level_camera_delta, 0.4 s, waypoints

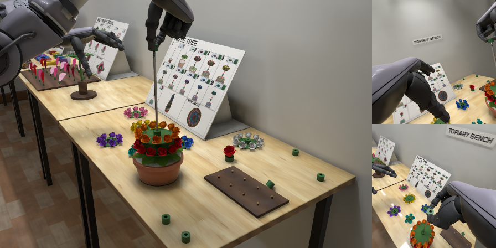R -64 131 760, -33 93 18, 56 3 83, 4, tips 15 33 124, 21 57 125, 5 45 62, -12 43 56, -28 40 51. L -234 211 971, 65 75 -16, -74 56 -37, 96, tips 15 12 123, 26 -105 124, 5 -106 125, -16 -106 122, -40 -102 103. Base. Camera 468, 0 39 92, 100 0 0

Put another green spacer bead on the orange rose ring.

R500509499500500500496t503511497i499490496m500500500r500500500l500500500 L500500500t500500500i500500500m500500500 B500500500
